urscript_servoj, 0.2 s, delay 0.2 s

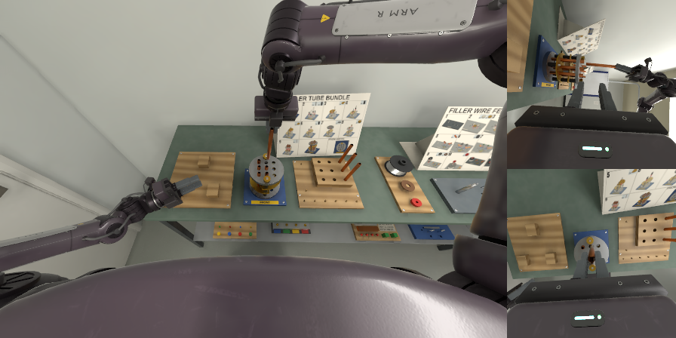R joints 121 19 -112 96 -72 14 -13, 533 -57 1183, 24 -1 -97, -1 -100 0, 13. L joints 27 80 -85 107 32 42 -31, 415 198 1050, 48 -88 0, 0 0 100, 28. Torso joints 863. Base. Head 0 56. Camera 126 3 1562, 56 0 -83, 0 -100 0
servoj([2.1147, 0.3357, -1.9627, 1.6772, -1.2570, 0.2492, -0.2330]) # right
rq_move(225) # right
servoj([0.4761, 1.3939, -1.4821, 1.8626, 0.5648, 0.7378, -0.5496]) # left
rq_move(190) # left
set_torso([0.863])
set_base([0.000, 0.000, 0.0000])
set_head([-0.0016, 0.9784])

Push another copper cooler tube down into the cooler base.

servoj([2.0821, 0.3164, -1.9702, 1.6812, -1.2333, 0.2176, -0.2062]) # right
rq_move(237) # right
servoj([0.4765, 1.3952, -1.4826, 1.8649, 0.5643, 0.7365, -0.5510]) # left
set_base([0.000, 0.000, 0.0001])
